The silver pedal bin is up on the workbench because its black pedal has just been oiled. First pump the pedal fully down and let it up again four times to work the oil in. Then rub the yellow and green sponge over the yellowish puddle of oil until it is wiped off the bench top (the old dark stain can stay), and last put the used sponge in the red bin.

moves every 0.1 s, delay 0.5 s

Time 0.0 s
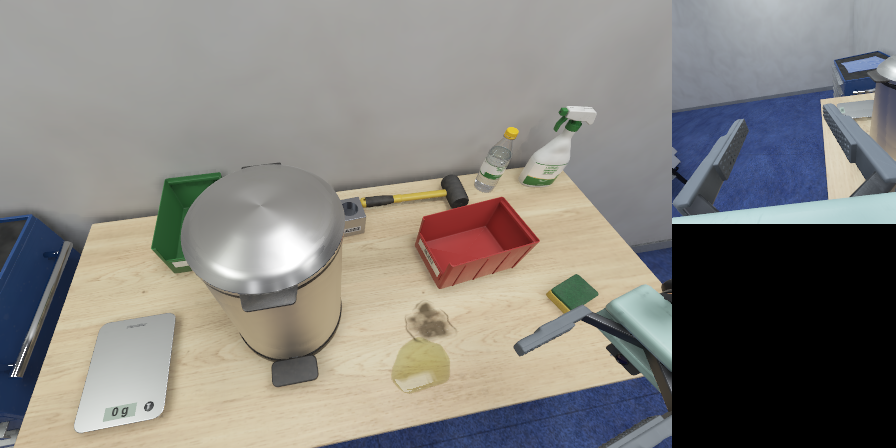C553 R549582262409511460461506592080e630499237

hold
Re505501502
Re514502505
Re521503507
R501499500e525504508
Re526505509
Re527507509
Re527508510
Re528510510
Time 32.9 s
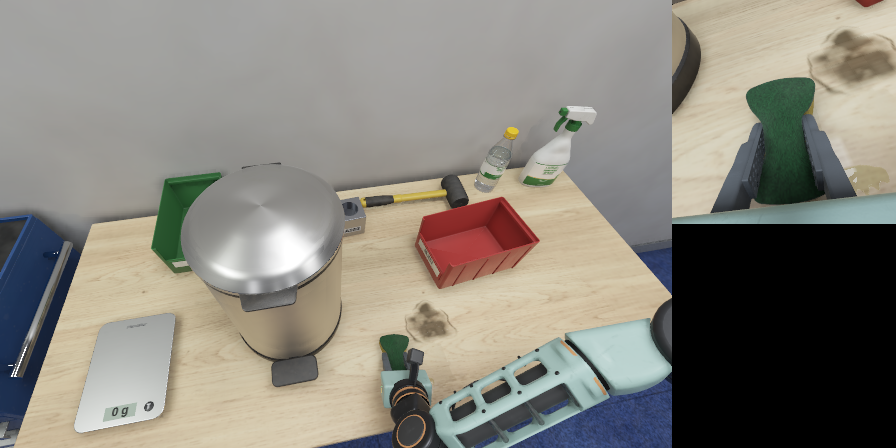C553 R531689299497566575600500505033e610601278

R563502502
R558502512e550490508
R549502520e545491505
R531502525
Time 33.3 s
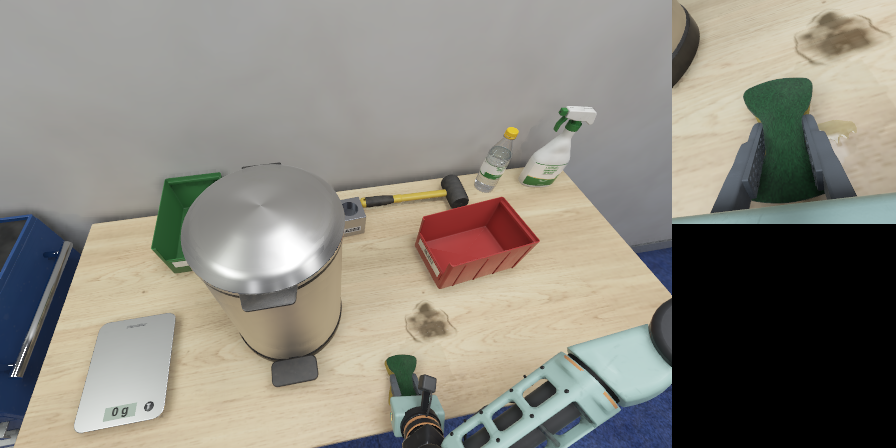C553 R541689289496566575600500505033e615600280

R516501530
R506495533
R503488535
R503477532
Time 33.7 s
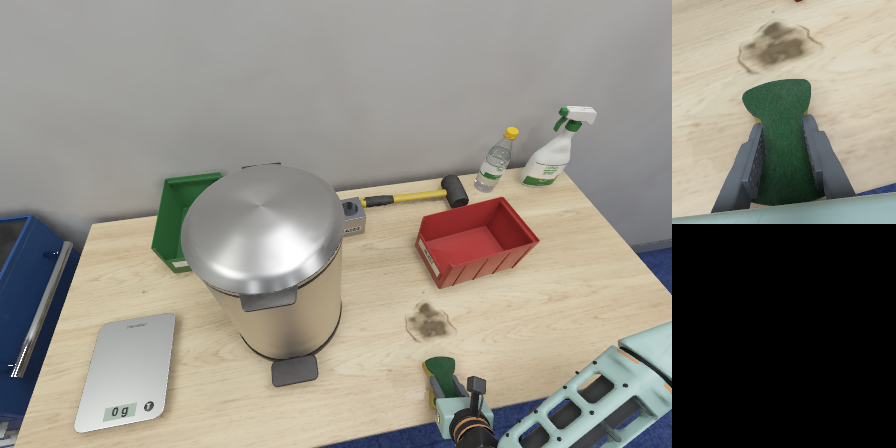C553 R560689292495566575600501506033e632597283

R502471524
R500477512
R500489505
hold
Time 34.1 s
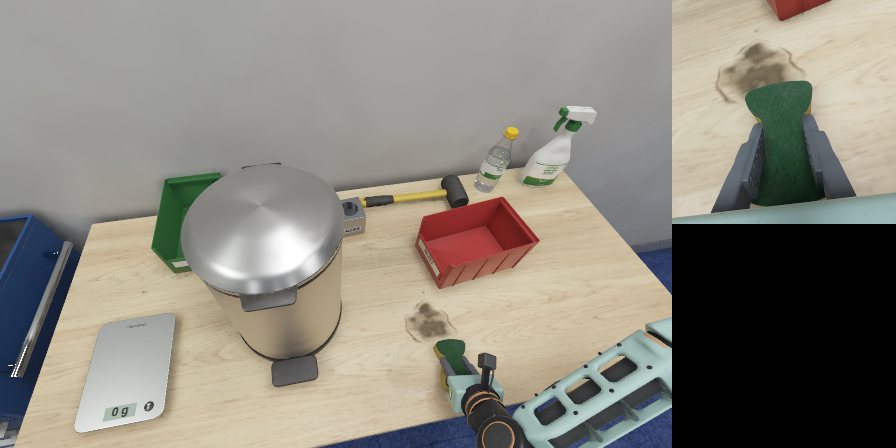C553 R564687303496566575600500505033e638592284

hold
hold
R502488504498498500500
R503476509495497499500
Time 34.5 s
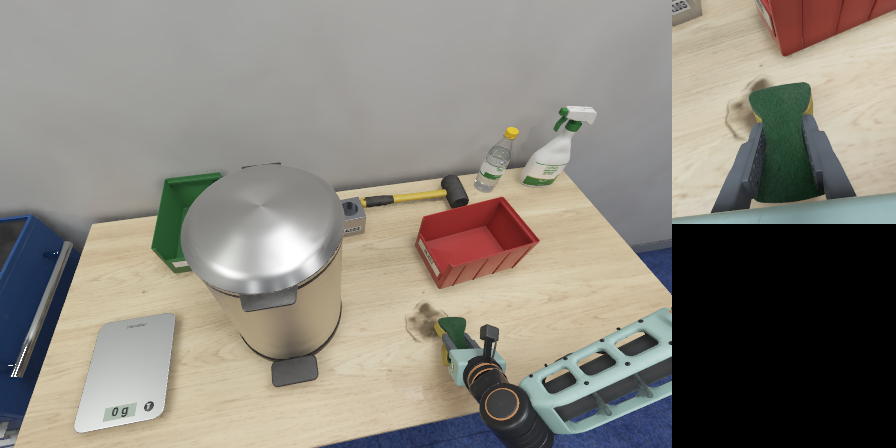C553 R564679309496566575600500505033e641585284

R506460516491496498500
R507452519489495498500
R507446522488494498500
R508445523487494498500e528450487
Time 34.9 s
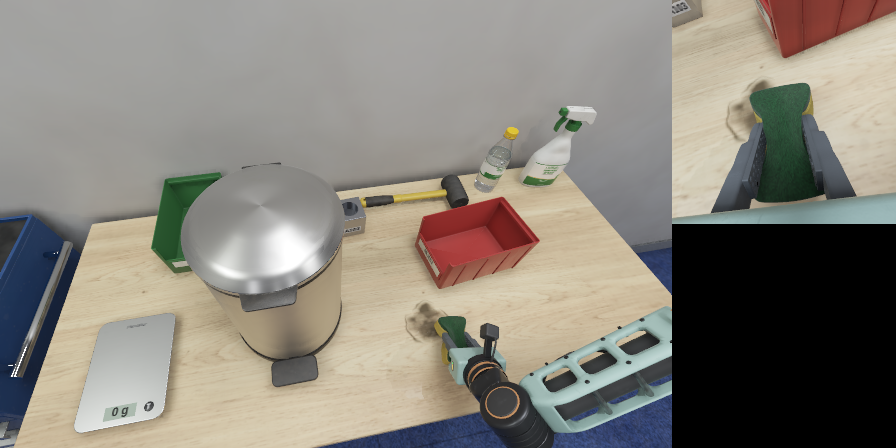C553 R564679310496567574600500506033e642584284

R510447528487494498500e525457486
R512453534487494498500e522466487
R515467543487494498500e517481491
R518481551487494498500e511498497
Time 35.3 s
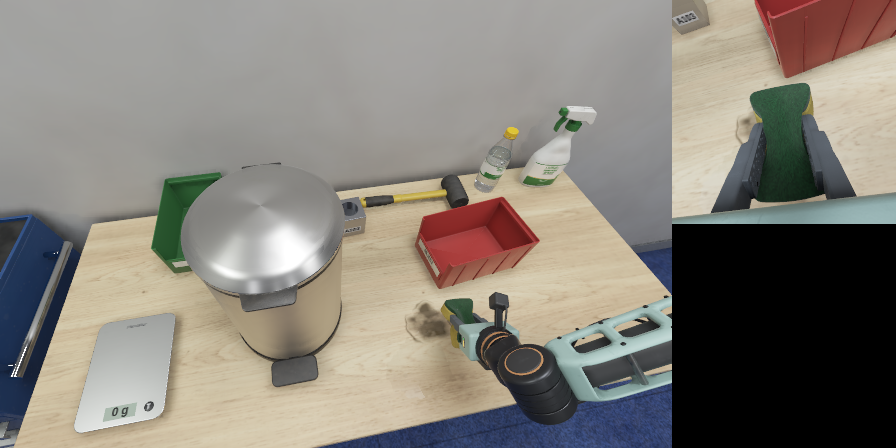C553 R567662317494576565599498512033e651567282

R519493556487494498500e505514503
R520498557487494498500e498522507
R519501554488494498500e492527509
R518501550489494498500e487528509
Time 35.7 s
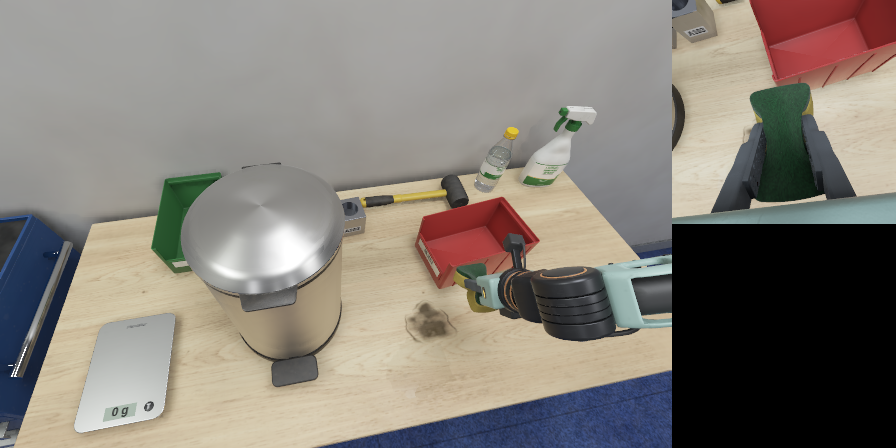C553 R571645329492586551598498520033e659554278

R515501540492495498500
R511500529494496498500
R506499516497498499500
hold
